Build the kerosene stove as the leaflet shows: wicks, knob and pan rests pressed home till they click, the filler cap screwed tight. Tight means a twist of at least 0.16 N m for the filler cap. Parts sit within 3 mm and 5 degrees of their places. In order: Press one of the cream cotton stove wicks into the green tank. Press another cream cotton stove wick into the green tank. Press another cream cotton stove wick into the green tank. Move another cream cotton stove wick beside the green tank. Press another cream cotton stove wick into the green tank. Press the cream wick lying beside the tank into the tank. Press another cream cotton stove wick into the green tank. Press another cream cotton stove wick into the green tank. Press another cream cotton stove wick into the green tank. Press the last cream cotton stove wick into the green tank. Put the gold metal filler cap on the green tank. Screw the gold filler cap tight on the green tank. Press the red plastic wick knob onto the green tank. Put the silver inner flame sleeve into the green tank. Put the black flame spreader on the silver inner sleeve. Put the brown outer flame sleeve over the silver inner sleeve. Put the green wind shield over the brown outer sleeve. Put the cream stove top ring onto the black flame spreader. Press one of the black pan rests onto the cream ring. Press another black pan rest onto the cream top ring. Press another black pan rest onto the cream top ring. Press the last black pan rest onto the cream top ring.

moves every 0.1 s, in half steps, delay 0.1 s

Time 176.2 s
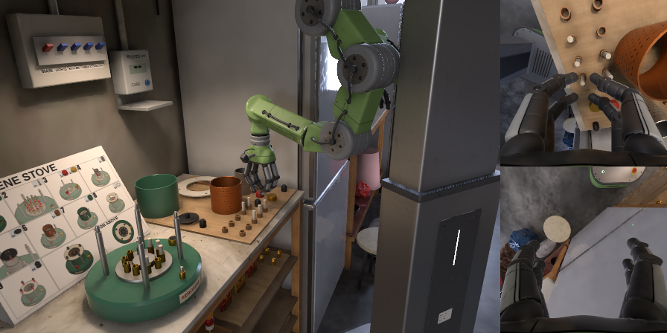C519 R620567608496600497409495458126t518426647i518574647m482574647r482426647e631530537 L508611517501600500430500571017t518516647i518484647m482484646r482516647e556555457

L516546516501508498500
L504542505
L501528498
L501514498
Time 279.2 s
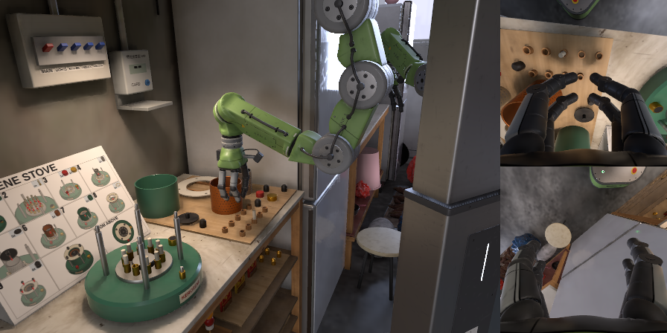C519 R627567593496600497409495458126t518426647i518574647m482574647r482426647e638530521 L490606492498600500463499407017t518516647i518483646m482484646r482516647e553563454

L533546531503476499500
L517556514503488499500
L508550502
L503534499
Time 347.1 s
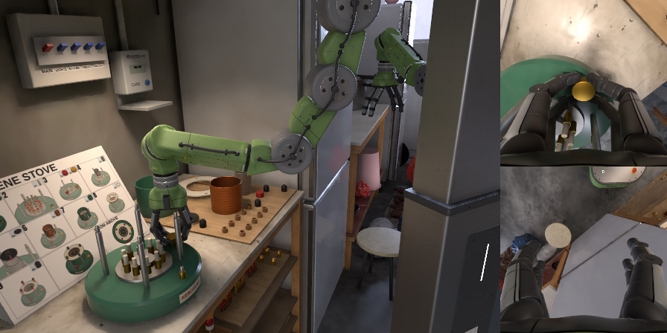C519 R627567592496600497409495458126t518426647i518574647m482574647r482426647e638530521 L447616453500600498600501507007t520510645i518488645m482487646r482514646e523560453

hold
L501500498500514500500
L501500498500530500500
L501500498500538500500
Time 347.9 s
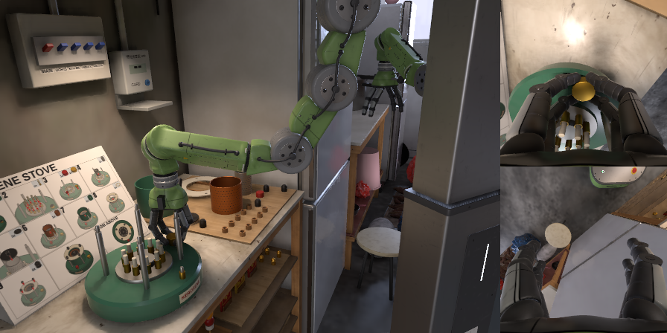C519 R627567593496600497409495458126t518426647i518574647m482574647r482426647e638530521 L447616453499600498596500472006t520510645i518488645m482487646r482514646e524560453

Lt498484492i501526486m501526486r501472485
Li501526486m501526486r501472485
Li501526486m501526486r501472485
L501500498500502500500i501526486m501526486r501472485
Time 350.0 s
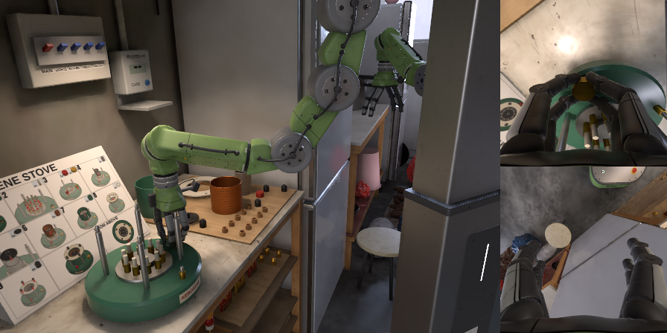C519 R627567592496600497409495458126t518426647i518574647m482574647r482426647e638530521 L447617453498600499550500413006t520510645i518488645m482488645r482513645e524560453

L503500499500522500500i503526486m503525487r503473486
Li503526486m503525487r503473486
Li503526486m503525487r503473486
Li503526486m503525487r503473486
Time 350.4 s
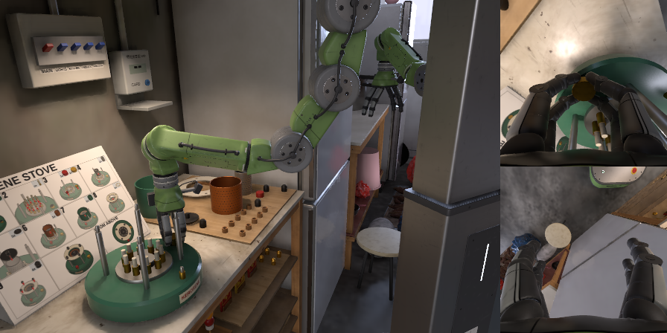C519 R627567592496600497409495458126t518426647i518574647m482574647r482426647e638530521 L447617453498600499538500407006t520510645i518488645m482488645r482513645e524559453

L503500499500502500500i503526486m503525487r503473486
L503500499500516500500i503526486m503525487r503473486
L503500499500528500500i503526486m503525487r503473486
L503500499502534501500i503526486m503525487r503473486
L503500499502538501500i503526486m503524488r503473486
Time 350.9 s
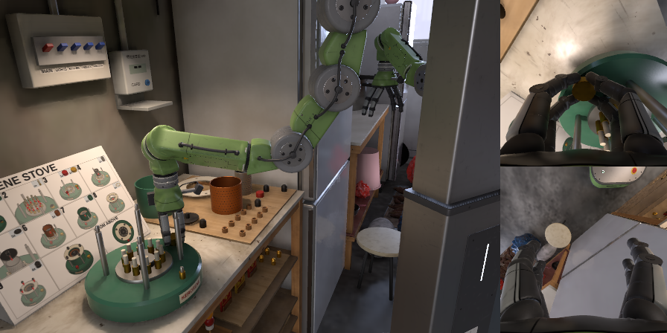C519 R627567592496600497409495458126t518426647i518574647m482574647r482426647e638530521 L448617453498600500524500403006t520510645i518488645m482488645r482513645e524559453

L503500499500538500500i503526486m503524488r503473486
L503500499500534500500i503526486m503524488r503473486
L503500499500522500500i503526486m504525487r503473486
Li504526486m504524488r504473486
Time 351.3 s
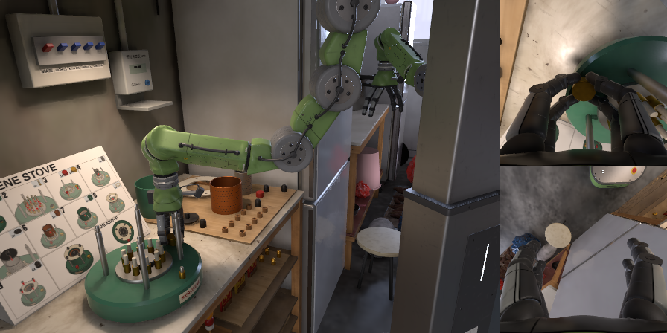C519 R627567592496600497409495458126t518426647i518574647m482574647r482426647e638530522 L448617453498600501498501400006t520510645i518488645m482488645r482513645e524559453

Li504526486m504524488r504473486
Li504526486m504524488r504473486
L501500498500502500500i504526486m504524488r504473486
L501500498500514500500t496485493i504526486m504524488r504473486
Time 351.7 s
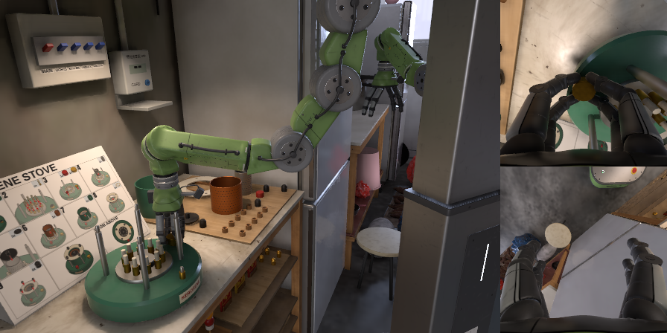C519 R627567592496600497409495458126t518426647i518574647m482574647r482426647e638530522 L448617452498600501496501400006t520510645i518488645m482488645r482513645e524559453

L501500498500528500500i504526486m504524488r504473486
L501500498500536500500i504526486m504524488r504473486
L501500498500538500500i504526485m504524487r504473485
Re500498500 L501502498499538502500i504526485m504524487r504473485e502508501
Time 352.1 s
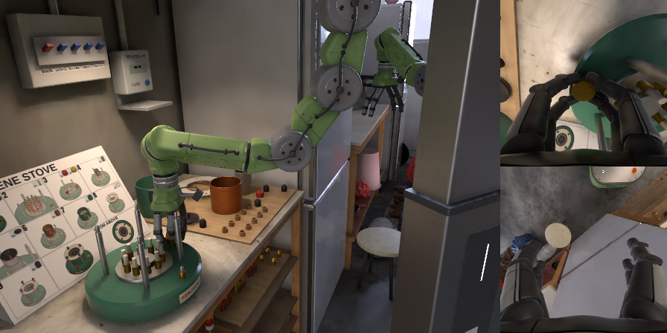C519 R627567592496600497409495458126t518426647i518574647m482574647r482426647e638530522 L448617452499600501472501404006t519510646i518488645m482488645r482513645e523559453

L501502498499534502500i504526485m504524487r504473485
L501500498500520500500i504526486m504524487r504473486
Li504526486m504524487r504473486
Li504526486m504524488r504473486
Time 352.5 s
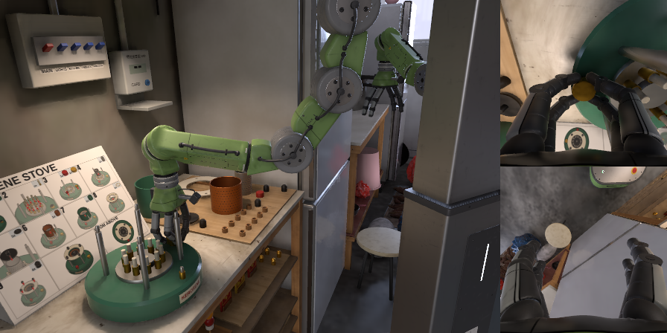C519 R627567593496600497409495458126t518426647i518574647m482574647r482426647e638530521 L448617452499600501457500410006t519510646i518488645m482488645r482513645e524560453

Li504526486m504524488r504473486
Lt498488494i503520490m503519491r503479490
Lt499496498i501507497m501507497r501493497
L501498498t500501500i500499500m500499500r500501500
L501496498t500501500m500499500
L499496497t499502500i500499500m500499500r500501500
Lt499502500i500499500m500498500r500501500
L500496500502498501500t499507500i500495500m500494500r500505500
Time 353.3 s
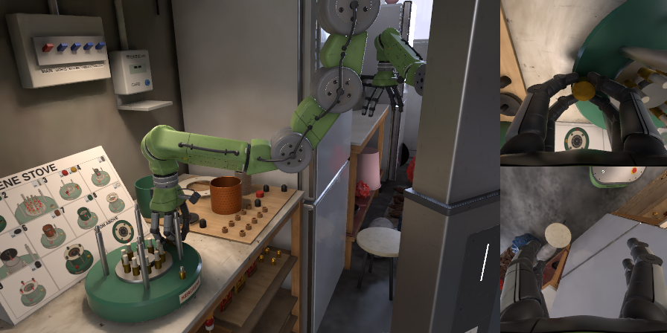C519 R627567592496600497409495458126t518426647i518574647m482574647r482426647e638530521 L447616452499600501457500410012t520513646i518485646m482486646r482516646e523560453

L500496500502482501500t499513500i500489500m500488500r500511500
L500496500500460500500t499513500i500488500m500487500r500512500
L501498498500432500500t499507501i500494501m500494501r500506501
L503498499500414500500t500500501i500499501m500499501r500500501
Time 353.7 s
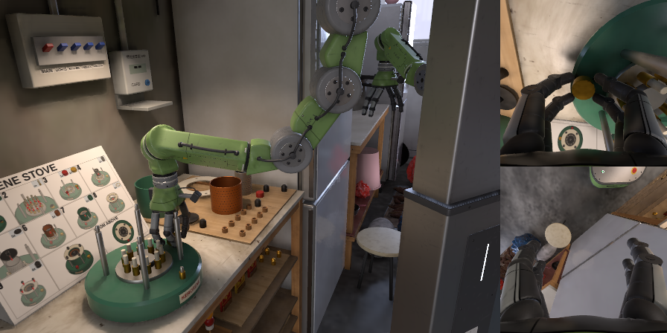C519 R627567592496600497409495458126t518426647i518574647m482574647r482426647e638530521 L447616452498600501476501403036t519526646i518474646m482474646r482526646e523560453

L503498499500406500500
L503498499500404500500
L503498499500404500500i500501500m500501500
L503498499500404500500
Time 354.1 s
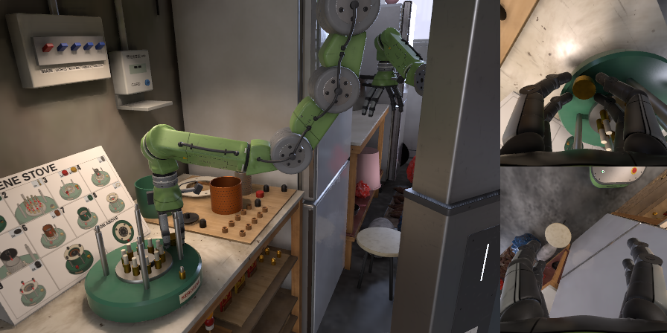C519 R627567592496600497409495458126t518426647i518574647m482574647r482426647e638530521 L447616453498600500537501407035t519525647i518474647m482474647r482525647e523560453

L501498498500404500500
L503500499500404500500
L503498499500404500500
L503498499500404500500
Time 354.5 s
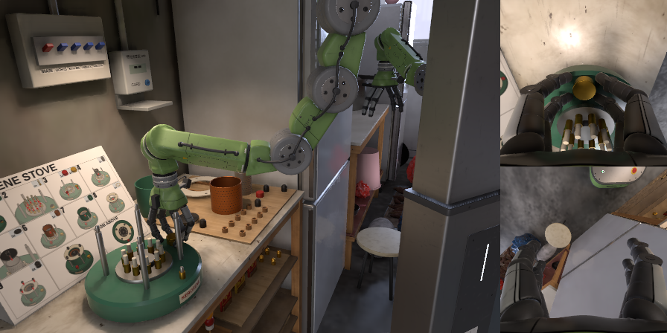C519 R627567592496600497409495458126t518426647i518574647m482574647r482426647e638530521 L447616453499600498592500462034t519525647i518475647m482475647r482525647e523561453

L501498498500402500500
L501498498500406500500
L503498499500424500500
L503498499499446502500
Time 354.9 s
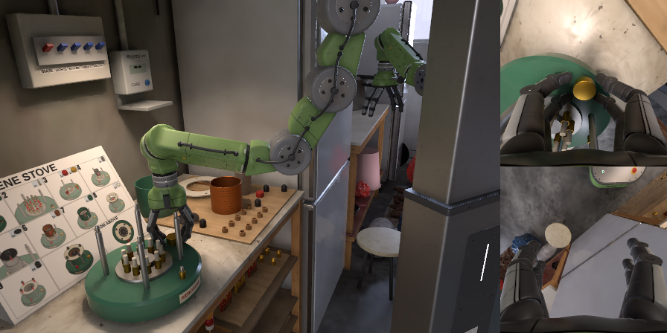C519 R627567592496600497409495458126t518426647i518574647m482574647r482426647e638530521 L446616453501600498595500530034t519525647i518475647m482475647r482525647e523561453

L503498499499470502500
hold
hold
hold
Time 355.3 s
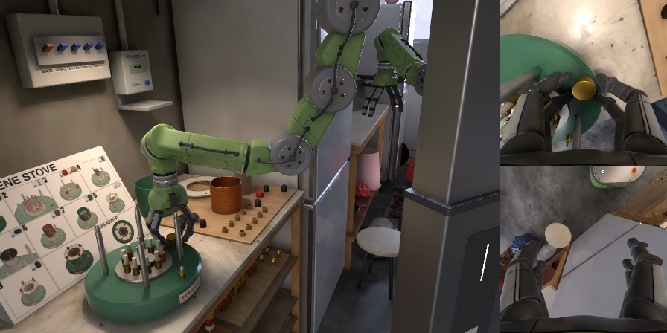C519 R627567592496600497409495458126t518426647i518574647m482574647r482426647e638530521 L446616453501600498588501548034t519525647i518475647m482475647r482525647e523561453

Lt500494500i500505500m500505500r500494500
hold
Lt500494500i500505500m500505500r500494500
Lt500494500i500505500m500505500r500494500
Lt500494500i500505500m500505500r500494500
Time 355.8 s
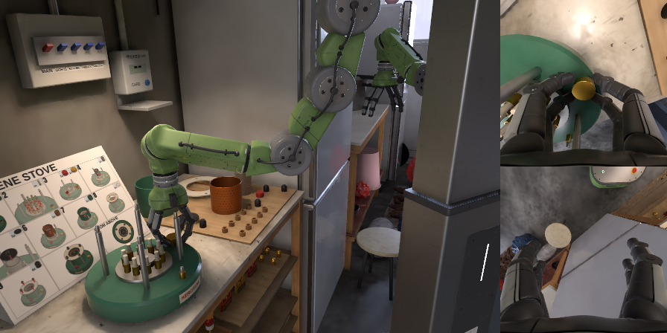C519 R627567592496600497409495458126t518426647i518574647m482574647r482426647e638530521 L446616453501600498588501547022t519518647i518480647m482480647r482519647e523561453

Lt500494500i500505500m500505500r500494500
Lt500500499i500505500m500501500r500500499
L501500498t500497499i500502499m500503499r500496498
Lt500490496i500512495m500513495r500485494
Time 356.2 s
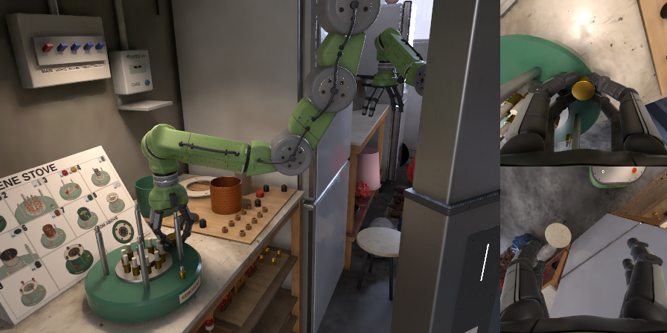C519 R627567592496600497409495458126t518426647i518574647m482574647r482426647e638530521 L446616453501600498588501547015t519515647i518484647m482483647r482517647e523561453

L501500498t500482492i500522489m500524489r500475488
L501500498t499479489i500528485m500529485r500469484
L501500498t499481490
Lt499482491i500525487m500526487
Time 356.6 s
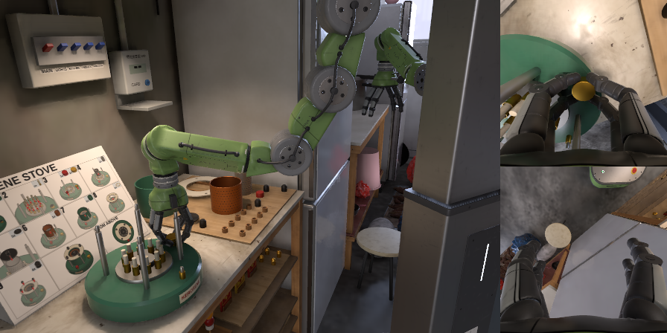C519 R627567592496600497409495458126t518426647i518574647m482574647r482426647e638530521 L446617453501600498588501547006t520510645i518488645m482487645r482513646e523561453

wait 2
L501498498500516500500
L501498498500532500500
L500498500500536500500
L500498500502534501500
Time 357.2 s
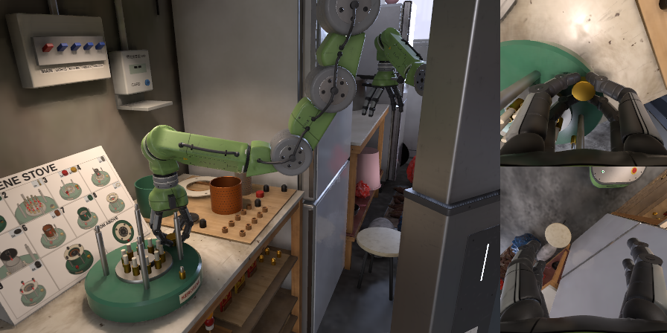C519 R627567592496600497409495458126t518426647i518574647m482574647r482426647e638530521 L446617453500600497594501534006t520510645i518488645m482488645r482513646e523561453

L500498500502522501500
hold
L500498500500502500500
hold
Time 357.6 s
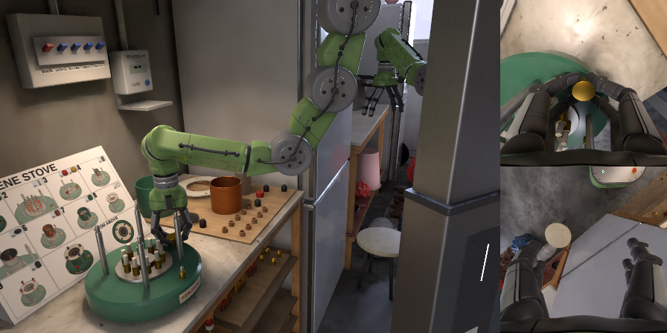C519 R627567592496600497409495458126t518426647i518574647m482574647r482426647e638530521 L447617453500600498598501521006t520510645i518488645m482488645r482513646e523561453

hold
L501498498500514500500
L503498499500530500500
L503498499500538500500
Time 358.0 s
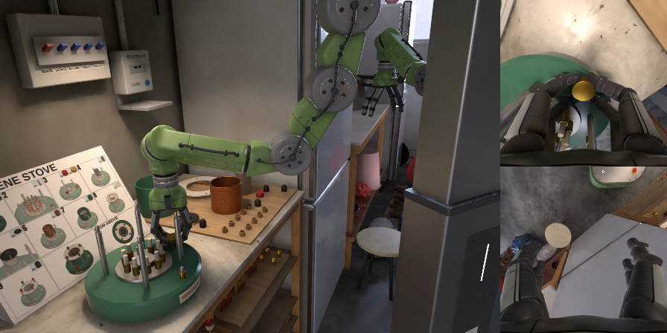C519 R627567592496600497409495458126t518426647i518574647m482574647r482426647e638530521 L447617453500600498599500514006t520510645i518488645m482488645r482512646e523561453

L503498499500538500500
L503498499500536500500
L502498501502534501500
L502498501502522501500
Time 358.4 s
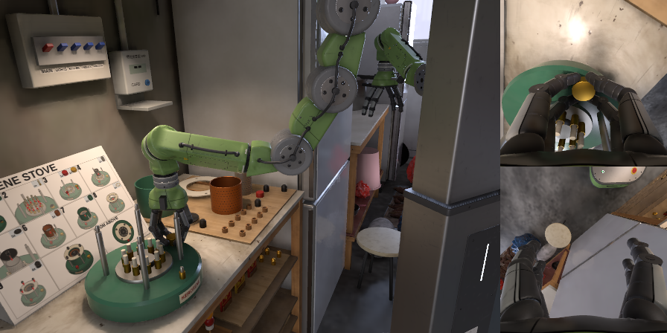C519 R627567592496600497409495458126t518426647i518574647m482574647r482426647e638530521 L447617453499600498599501483006t520510645i518488645m482488645r482512646e524561453

L502498501500508500500
hold
hold
L503498499500516500500
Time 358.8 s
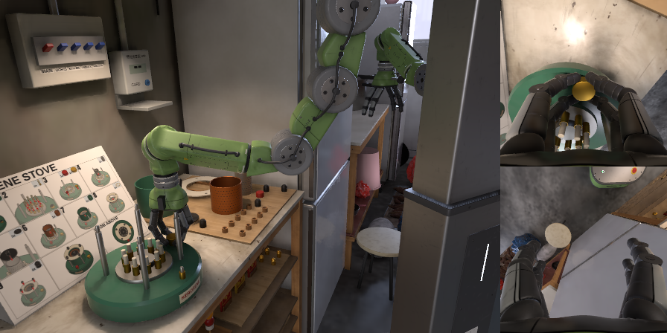C519 R627567592496600497409495458126t518426647i518574647m482574647r482426647e638530521 L447617453499600498598501479006t520510645i518488645m482488645r482512646e524561453

L503498499500530500500
L503498499500536500500
L503498499500538500500
L503498499501538498500
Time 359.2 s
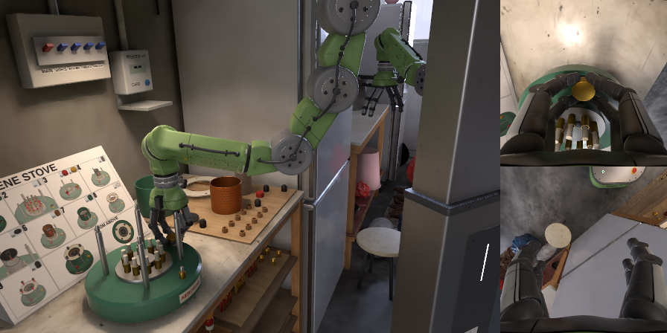C519 R627567592496600497409495458126t518426647i518574647m482574647r482426647e638530521 L447617453498600498590500456006t520510645i518488645m482488645r482512646e524561453

L503498499501534498500
L503498499500520500500
hold
L503498499500502500500
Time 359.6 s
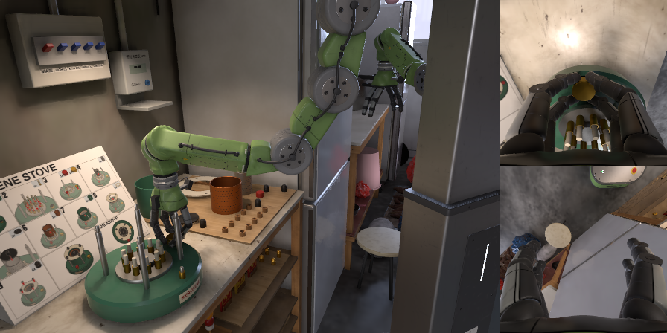C519 R627567592496600497409495458126t518426647i518574647m482574647r482426647e638530521 L447617453499600498581500442006t520510645i518488645m482488645r482512646e524561453

hold
hold
L503498499502516501500
L503498499502530501500
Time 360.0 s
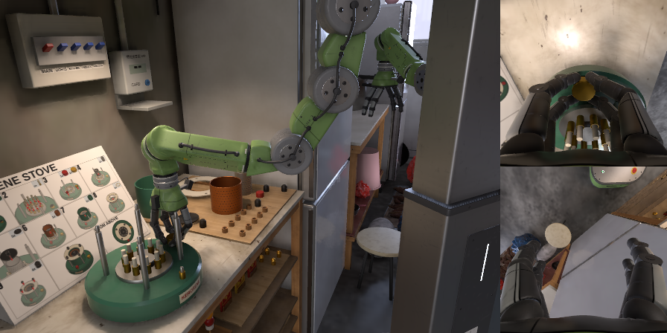C519 R627567592496600497409495458126t518426647i518574647m482574647r482426647e638530521 L447617453498600499578500438006t520510645i518488645m482488645r482512646e524561453

L503498499500536500500
L503498499500538500500
L503498499500538500500
L503498499500534500500
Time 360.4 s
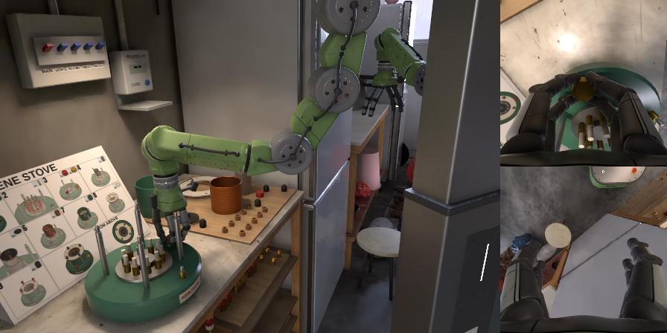C519 R627567592496600497409495458126t518426647i518574647m482574647r482426647e638530521 L447617453498600499558501419006t520509645i518488645m482488645r482512646e524560453

L503498499500522500500
hold
hold
L503498499500516500500
